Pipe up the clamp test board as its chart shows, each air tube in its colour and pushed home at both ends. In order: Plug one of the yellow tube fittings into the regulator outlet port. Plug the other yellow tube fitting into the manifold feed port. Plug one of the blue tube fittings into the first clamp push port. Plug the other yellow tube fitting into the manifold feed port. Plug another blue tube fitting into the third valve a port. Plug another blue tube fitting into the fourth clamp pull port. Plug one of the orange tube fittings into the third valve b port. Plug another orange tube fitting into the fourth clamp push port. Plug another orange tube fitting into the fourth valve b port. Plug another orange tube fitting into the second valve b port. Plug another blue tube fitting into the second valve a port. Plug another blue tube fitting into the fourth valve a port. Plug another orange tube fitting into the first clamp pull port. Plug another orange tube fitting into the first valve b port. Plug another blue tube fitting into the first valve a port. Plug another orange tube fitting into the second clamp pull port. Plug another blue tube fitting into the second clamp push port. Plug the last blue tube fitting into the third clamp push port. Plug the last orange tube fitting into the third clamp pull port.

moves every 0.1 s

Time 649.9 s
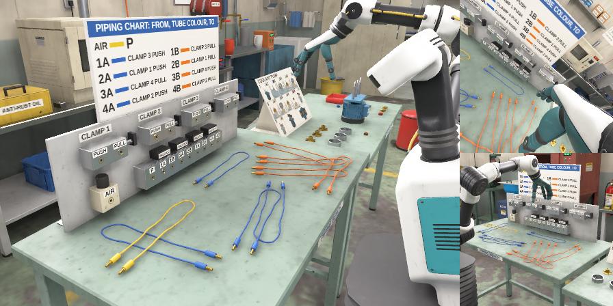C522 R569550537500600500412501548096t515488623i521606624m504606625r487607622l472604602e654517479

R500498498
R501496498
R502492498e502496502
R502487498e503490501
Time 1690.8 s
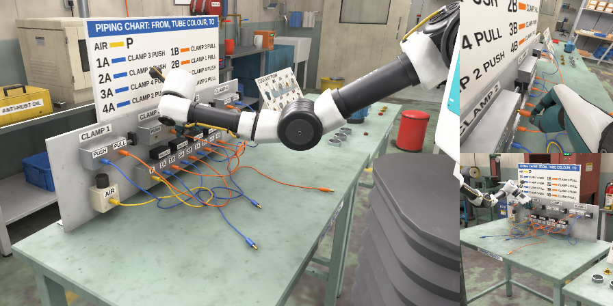C522 R465588502463589527558500581000t515540625i516552626m506544570r490541562l479540556e541560439

R495497502m500500497r500500497l500500498
R494498503m500500497l500501498
R494498503m500500497r500501497l500501498
R493498503m500500497l500501498
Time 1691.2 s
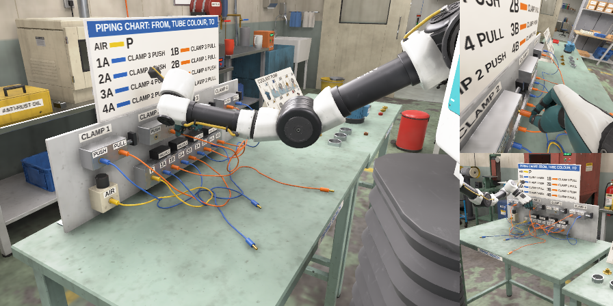C522 R465587503463589527559500581000t515540625i516552626m506544566r490541558l479541553e540559439

R492498503r500501498
R492498503m500501498l500501499
R492498502r499501499
R492498503
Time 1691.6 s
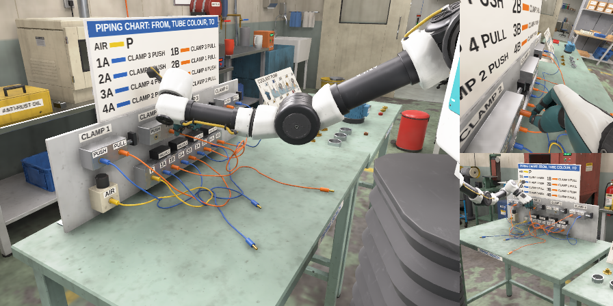C522 R464587504464589526559500581000t515540625i516552626m506545563r490542557l478542551e539557439

R491498503r500501499
Rr500501499
hold
hold
R494498502
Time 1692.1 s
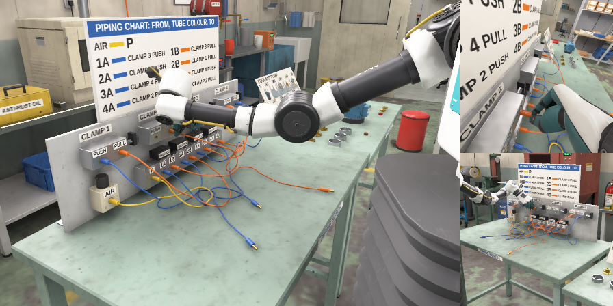C522 R464587504464589526559500581000t515540625i516553626m506545563r490543556l478542551e538556439

R495498501
R497499500
R499499499
R500499499
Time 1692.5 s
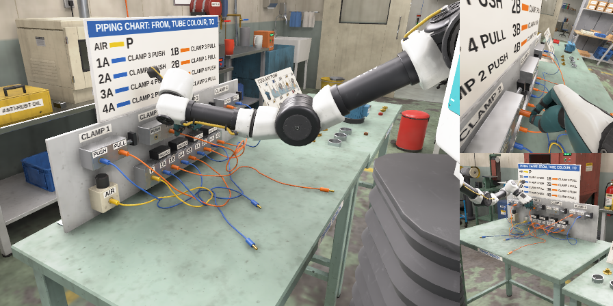C522 R464587503463589527558500581000t515540625i516552626m506545563r490543556l478542551e540558439

R500499498
R501499498
R502499497
R503499497
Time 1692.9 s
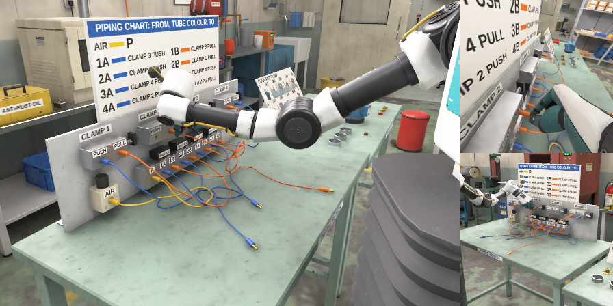C522 R464587503463589527558500581000t515540625i517552626m506545563r490543556l478542551e541560439

R503499497
R503499498
hold
hold
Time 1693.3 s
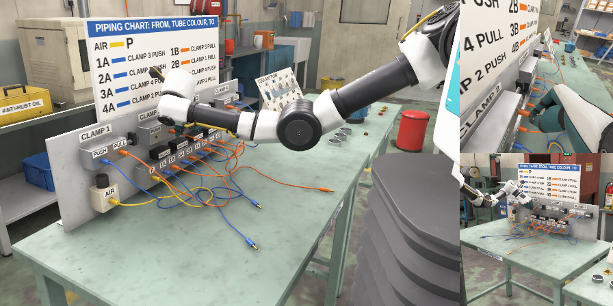C522 R465588503462589527558500581000t515540625i517552626m506545563r490543556l478542551e541561439

Rt503526488i505473486m500500501r500500501
Rt501511495i502489495m500499505r500499504l500499501
Rt500494499i499508499m500498508r500498508l501499504
Rt499487500i498514500m500500506r500499506l501498505
Rt500485500i498515499m500500506l500499504
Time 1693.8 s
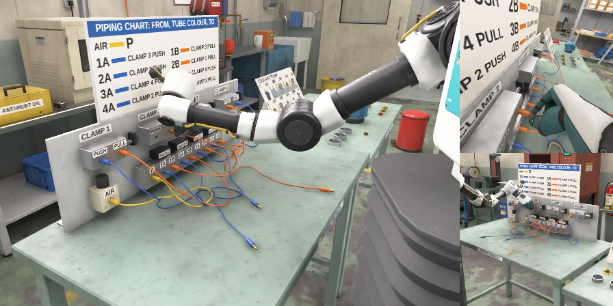C522 R465588503463589527558500581001t516535624i516558625m506544570r490541562l479541555e541561439

Rt499490501m500499503r500500502
Rt500497500i499503500m500499503r500500502l500500502
hold
Rr500500501l500500502
R501497499t500501500m500501501r500499501
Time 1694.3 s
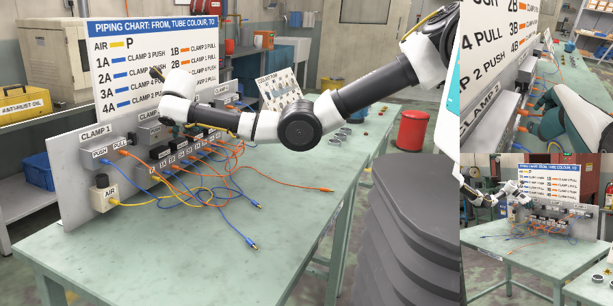C522 R465588503463589527558500581014t515526624i515568625m506543574r490541565l478540558e541561439

R502495498i500499500
R504491498l501499501
R508488495
R513485493
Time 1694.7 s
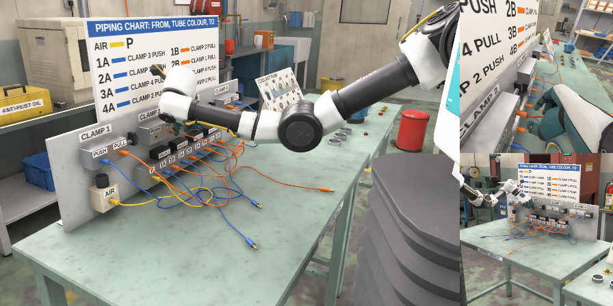C522 R466585502462589527558500581014t515527624i515567626m506544574r490540566l479539559e542562439

R518483489
R523481486
R521485486
hold
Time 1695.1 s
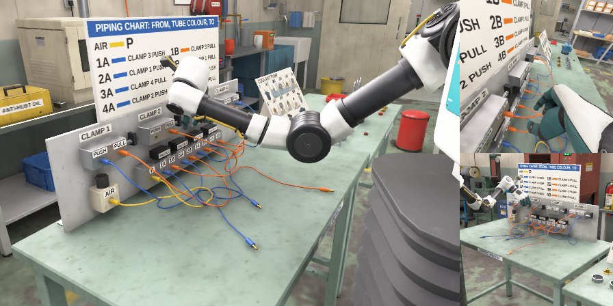C522 R474579498462589527558500581013t515527624i515567626m506544574r490540566l479539559e547568438

hold
hold
hold
R505500493500497500500
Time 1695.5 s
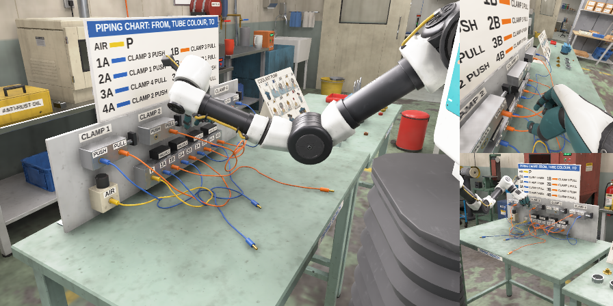C522 R475579497463589527558500581013t515527624i515567626m506544574r490540566l479539559e547568437

R510503486500493500500
R513507481500488500500
R514509479500483500500
R513511481500481500500
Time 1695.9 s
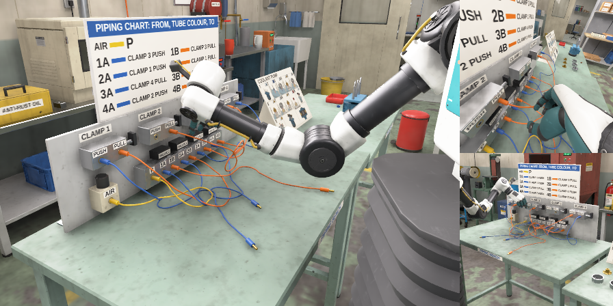C522 R479582490459589520545500590013t515527624i515567626m506544574r490540566l479539559e555576435

R512511483500481500500
R511512484500480500500
R510512485500480501500
R510513487500480501500
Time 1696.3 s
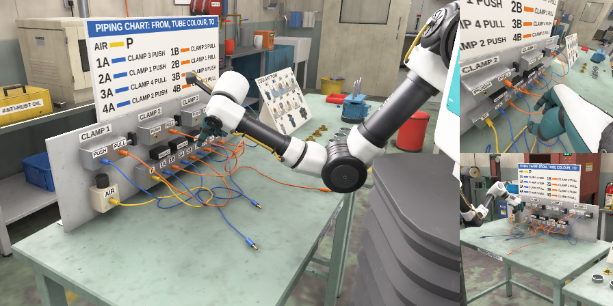C522 R483587484455589509521500598013t515527624i515567626m506544574r490540566l479539559e567584433

R509512489500481500500
R509512490500481500500
R509512490499480500500
R510511491499480500500
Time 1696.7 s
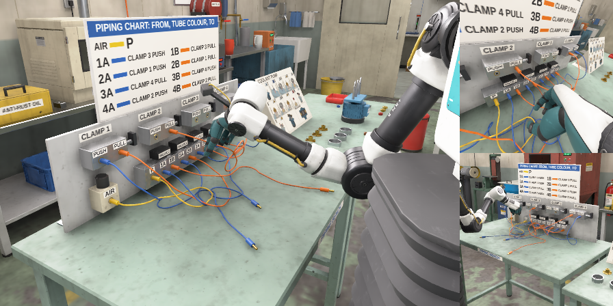C522 R487593479454589495490501599013t515527624i515567626m506544574r490540566l479539559e579589437

R511510491500480500500
R511510491500480501500
R511511492500480500500
R512510494500480500500
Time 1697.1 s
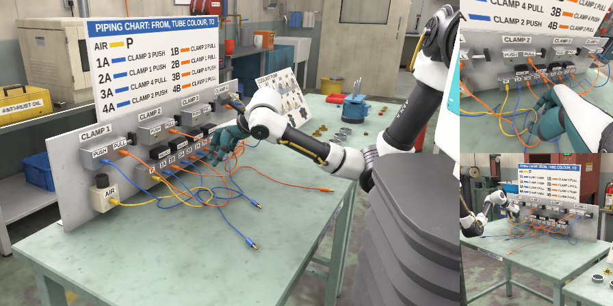C522 R491599476458589482462501593013t515527624i515567626m506544574r490540566l479539559e592590444

R512509495499481500500
R513508495499481501500
R513508495500480501500
R513508496500480500500
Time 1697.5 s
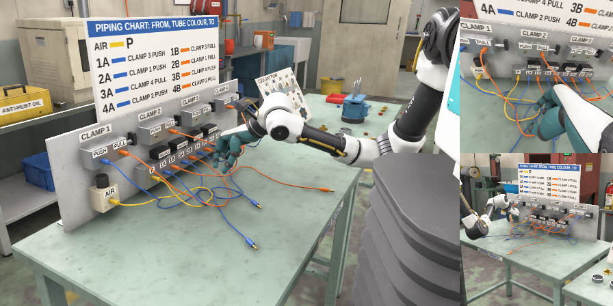C522 R496603473464589471438501579013t515527624i515567626m506544574r490540566l479539559e605586457

R513506496499480500500
R514505497499481500500
R514506498500480500500
R514505499500480500500
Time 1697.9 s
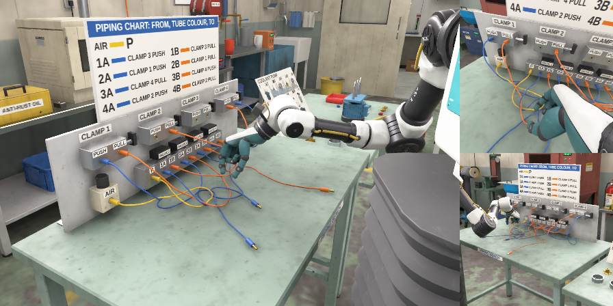C522 R503606472474589461418501558013t515527624i515567626m506544574r490540566l479539559e616576472

R514504499500481500500
R514504498500481500500
R514504498499480500500
R514504499499480500500
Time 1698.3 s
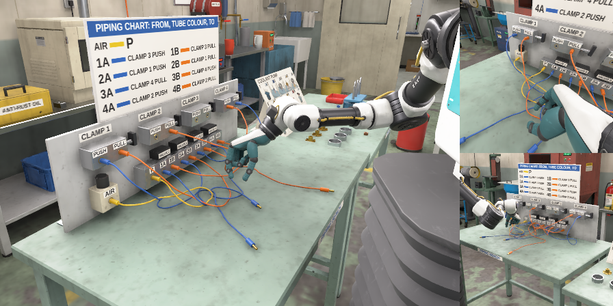C522 R508608471484589456407501536013t515527624i515567626m506544574r490540566l479539559e620562484

R515503500500480500500
R515502499500481500500
R515501499500481500500
R515502499499480500500
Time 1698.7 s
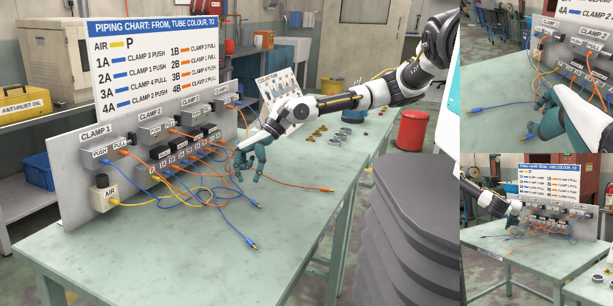C522 R516610472498588453400501506013t515527624i515567626m506544574r490540566l479539559e619549493

R515502500499480500500
R515501500500480500500
R516501500500480500500
R517501500500480500500
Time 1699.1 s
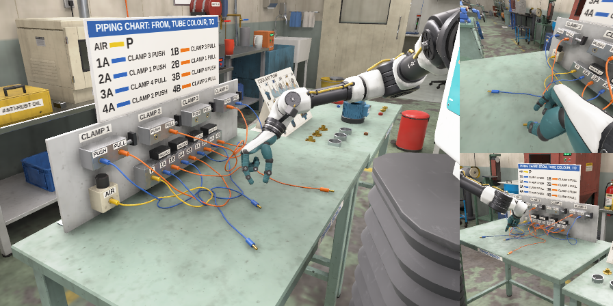C522 R523611472511588454403501478013t515527624i515567626m506544574r490540566l479539559e617545495

R517502500500480500500
R516502501500480500500
R516502501499480500500
R517502502499480500500
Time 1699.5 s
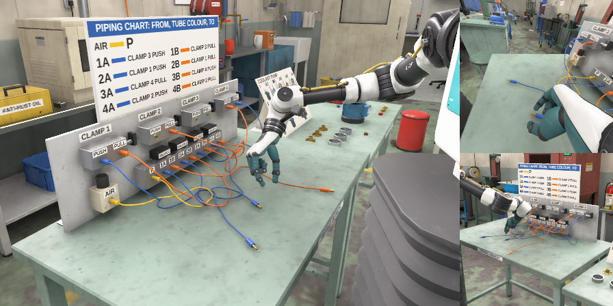C522 R530613473523588459413500451013t515527624i515567626m506544574r490540566l479539559e614548494

R518502502500480499500
R518502503500480499500
R519502504500480500500
R521502505500480500500
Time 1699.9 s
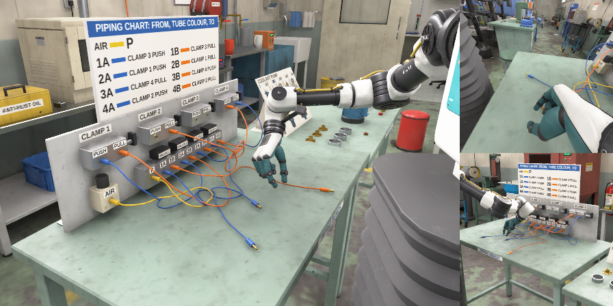C522 R538614475534588467430500429013t515527624i515567626m506544574r490540566l479539559e611553492

R522502505500480500500
R523503506500480500500
R524503507500481500500
R526503508500484499500
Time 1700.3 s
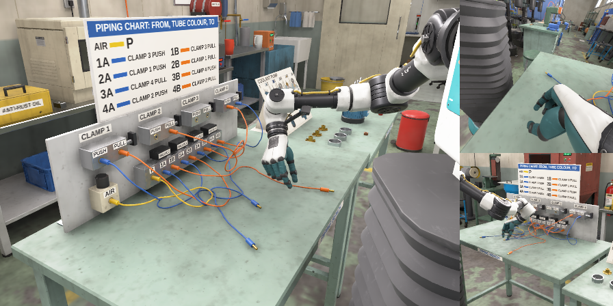C522 R547616478541588477452499412013t515527624i515567626m506544574r490540566l479539559e610555491

R529503511501488499500
R531503513
R531503515500498500500
R530504516
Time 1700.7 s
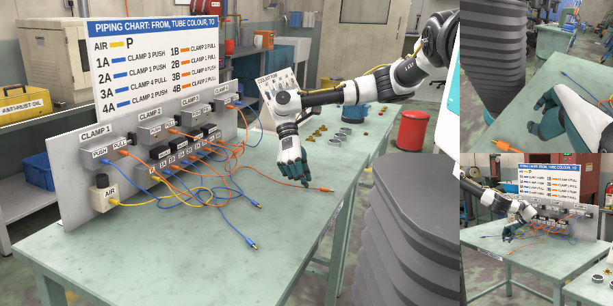C522 R560618484544588482462500407013t515527624i515567626m506544574r490540566l479539559e615547494

R529505517
R526505516
R523504514
R518503511
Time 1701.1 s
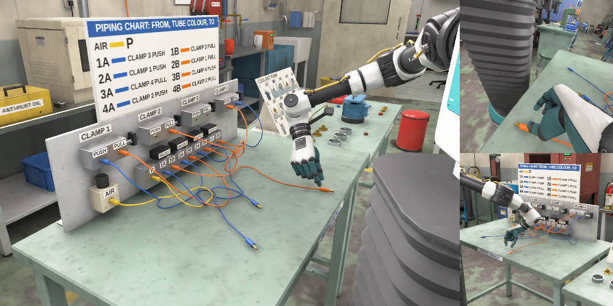C522 R571621491544588482462500407013t515527624i515567626m506544574r490540566l479539559e618537498

R513502508
R507500504
R503499501
hold
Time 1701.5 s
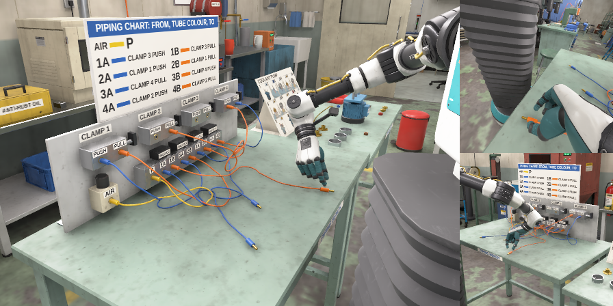C522 R574622493544588482462500407013t515527624i515567626m506544574r490540566l479539559e618534499

hold
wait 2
R499502499500499500500
R499506499500498500500
R499509498500497500500
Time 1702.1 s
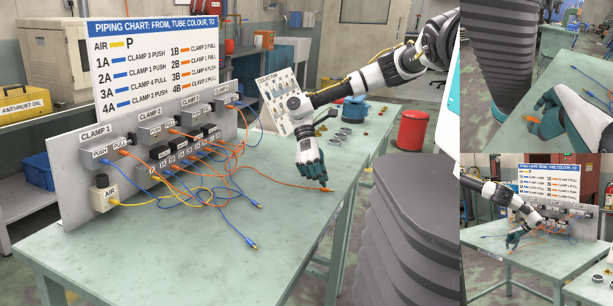C522 R574623494544588482463500407013t515527624i515567626m506544574r490540566l479539559e618538497

R499509498501497500500
R499508498
R499507498
R499505499
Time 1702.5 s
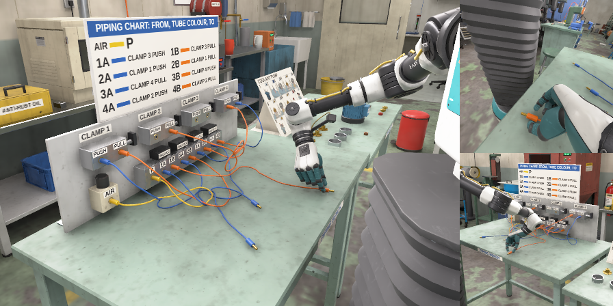C522 R574627493545588484466500406013t515527624i515567626m506544574r490540566l479539559e619546494

R499504499
R500502499
R501501499
R501501499
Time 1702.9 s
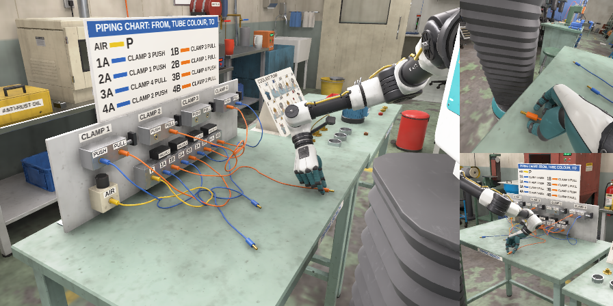C522 R574629493545588484466500406013t515527624i515567626m506544574r490540566l479539559e618548493

Ri500499500
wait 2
Rt499504500i500494500
hold
Rt500505500i501493500
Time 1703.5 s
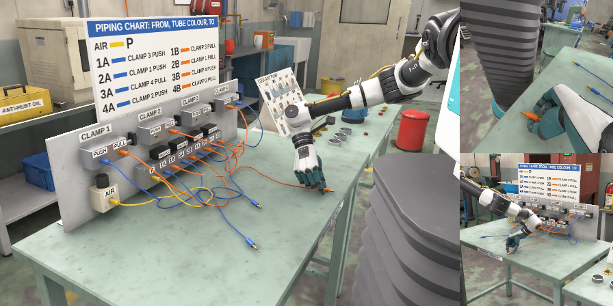C522 R573629493545588484466500406012t515528624i515566626m506544574r490540566l479539559e618548493

Rt500505500i501492500
Ri501493500
Rt499505500i500493500
Rt499505500i501491499
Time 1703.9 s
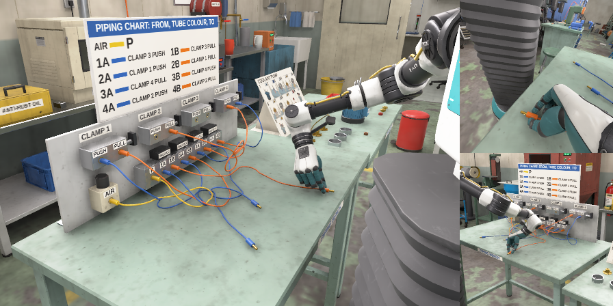C522 R574629493545588484466500406003t516534625i516559627m506544575r490540566l479539559e618548493

Rt499503500i501493499
Rt500504498i501492497m500500499
Rt500508497i502488496m500500497r500500498l500500498
Rt500512496i502485494r500500497
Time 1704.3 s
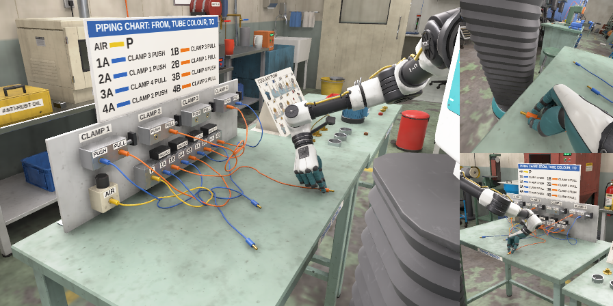C522 R574629493545588484466500406001t516534625i516556626m506544573r490540566l479539559e618548493

Ri502487495m500500497l501500497
Rt500512496m500500497r500500497
Rm500500497r500500497l501501497
hold
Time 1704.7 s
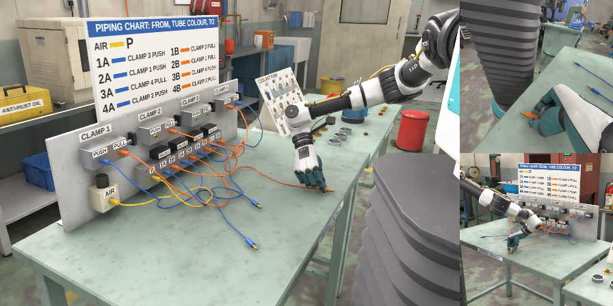C522 R574629493545588484466500406000t516535624i516556626m506544570r490540562l479539556e618548493

Rm500500497r500500497l500500498
Rm500500497l500500498
R501500499m500500497r500501497l500500498
R501499499
R500497498m500500497r500501498l500501498
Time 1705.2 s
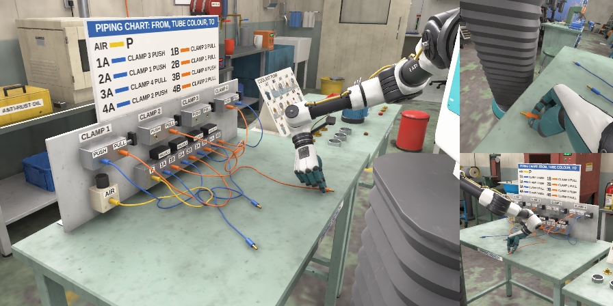C522 R574629493545588484466500406000t516535624i516556626m506544566r490541558l479540553e618548493

R497497496500501500500
R493497493500503500500t501510497i502489496m500501498r500501499
R487497489500505500500t500506498i501492497l500501500
R482498486500507500500t501505499i501494498m500500501r499501500l500500501
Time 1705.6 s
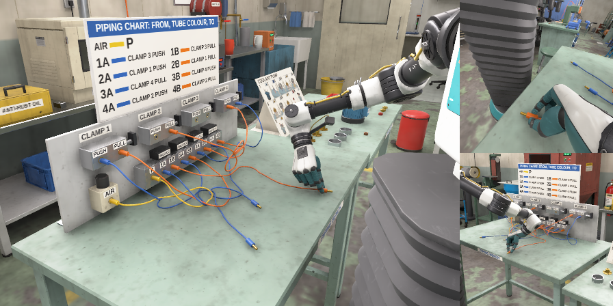C522 R572628492544588483463500407001t515534624i516556626m506545563r490541557l479541551e618548493

R480498485500509500500t501506498m500499502r499501502l500500502
R480498486500509500500m500499503r500500502
R480499486500509500500
R480499487500508500500
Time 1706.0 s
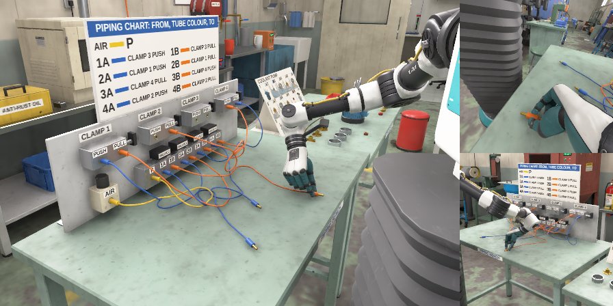C522 R563628485542588477451500413001t515534624i516556626m506544566r490542559l478541553e617552492

R480499488500509500500
R480499488500509500500
R480499488501509500500
R479499488501510500500
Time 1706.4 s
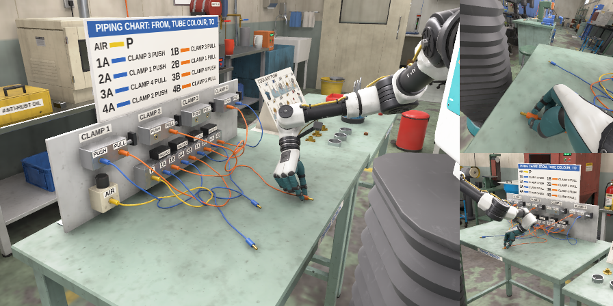C522 R554628480539588472441501419001t515534624i516556626m506544566r490542559l478541553e616555490

R479499489500511500500
R479499490500511501500
R480499490500512501500
R480498489500512500500
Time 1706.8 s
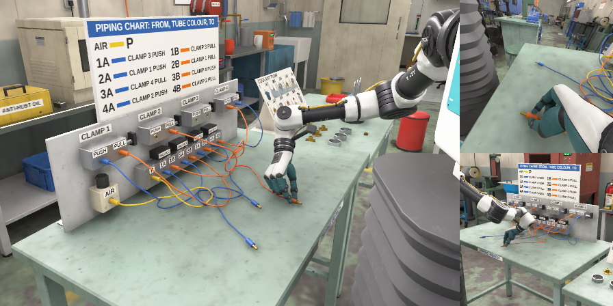C522 R546629476534588466429500430001t515534624i516556626m506544566r490542559l478541553e615558488

R479498490500512500500
R478498491501511500500
R479498491501510500500
R482498492500508500500
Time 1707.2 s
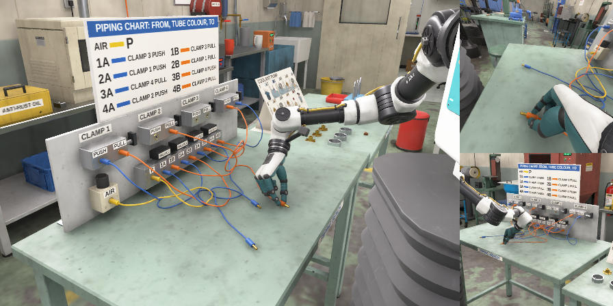C522 R537628473528588462419501442001t515534624i516556626m506544566r490542559l478541553e614561486

R487498494500506501500
R491498496500504501500
R495499498
R498499498500501500500
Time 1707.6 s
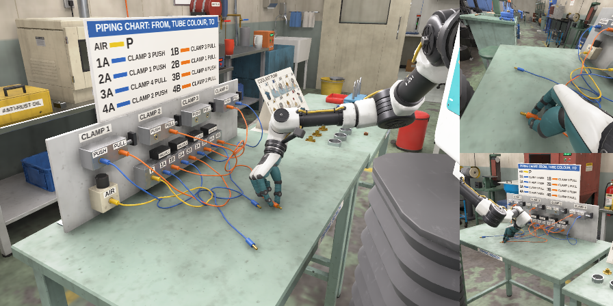C522 R532628471525588460415500447001t515534624i516556626m506544566r490542559l478541553e613564484

R500499499
hold
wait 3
R499499499
hold
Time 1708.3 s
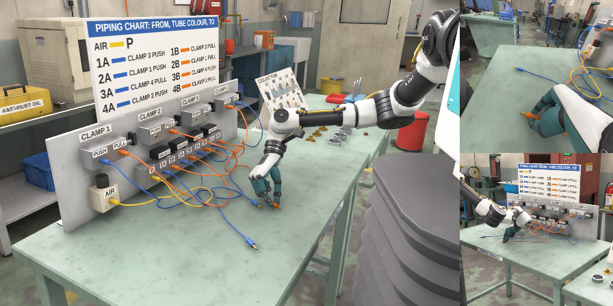C522 R532628471525588460415500447001t515534624i516556626m506544566r490542559l478541553e613564484

Rt502507498r500500501l501499501
hold
hold
R501499499t500503499i500497499
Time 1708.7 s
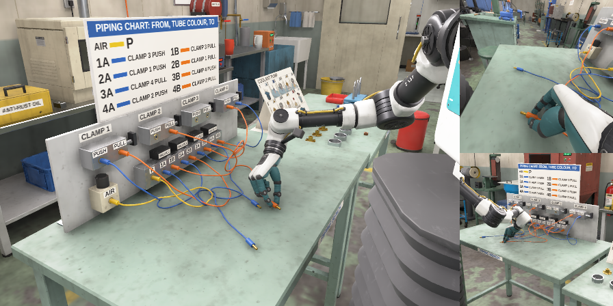C522 R532628471525588460415500447001t516534624i516556626m506544566r490542560l479540554e613564484

Rt499500500i500499500r500500499l500501499
Rt499498500i500502500
Rt500496500i500504500
R500496499t500491500i499512499m500500502r500500502l500499502
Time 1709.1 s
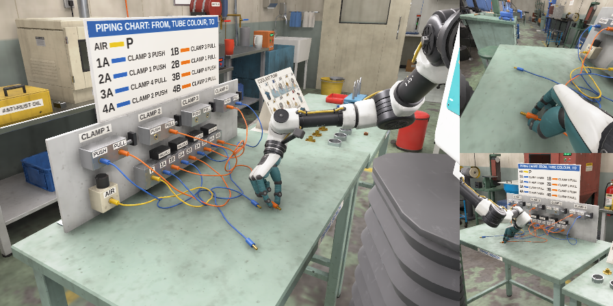C522 R532629471525588460415500447004t516531624i516558626m506544566r490542559l479541553e613564484

R500494499t500493500i499510499m500501503r500499504l500499504
Rt499498500m500501504r500499505l500499504
Ri500501500m500501503r500499504l500499504
hold
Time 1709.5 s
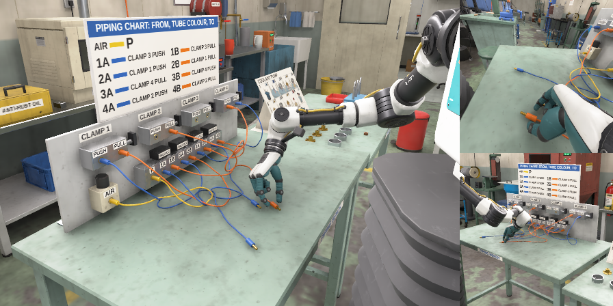C522 R532627471525588460415500447015t515526624i515568625m507545570r490540564l479540558e613563485

Rm500500502r500500502
hold
R500497499l500500501
R499494499m500500501
R498490499
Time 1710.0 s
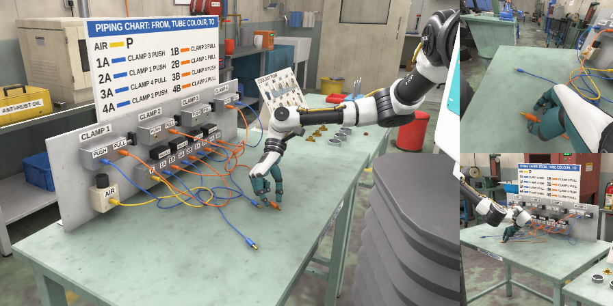C522 R532627471525588460415500447014t515527624i515567625m507545572r490540566l479539559e613562485

R495489500m500499501
R492490500
R486491500m500499501
R481492501500499500500
